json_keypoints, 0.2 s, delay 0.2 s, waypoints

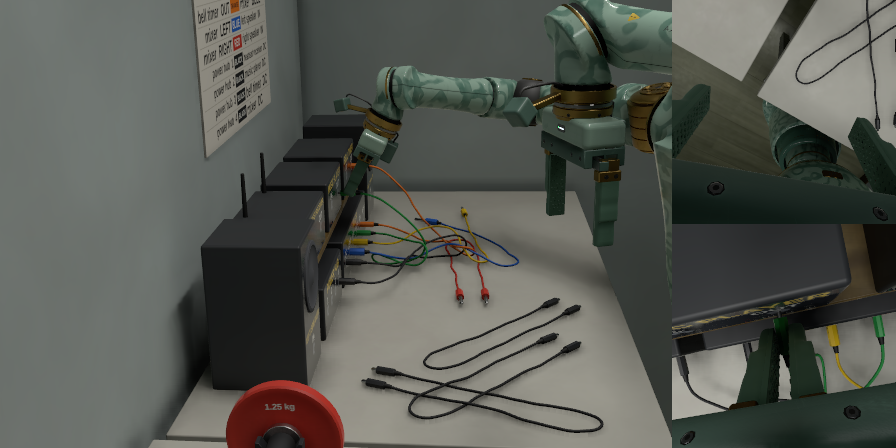R 576 -505 164, 42 -15 -89, -34 -94 0, 9. L 470 214 302, 0 0 -100, 0 -100 0, 110. Base. Camera 934 1148 622, -19 -94 -30, -98 21 -4
{"right": {"points": [525.0, -486.8, 271.6, 580.7, -491.2, 164.4, 570.7, -518.9, 164.3]}, "left": {"points": [470.1, 214.1, 422.2, 469.9, 148.7, 302.4, 470.1, 278.7, 302.0]}, "base": [0.0, 0.0, 0.000]}

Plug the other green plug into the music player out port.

{"right": {"points": [533.8, -491.3, 270.6, 589.0, -499.8, 163.9, 582.3, -518.7, 163.8]}, "left": {"points": [469.9, 213.4, 422.7, 469.9, 148.4, 302.7, 469.7, 278.4, 302.7]}, "base": [0.2, -0.1, 0.001]}
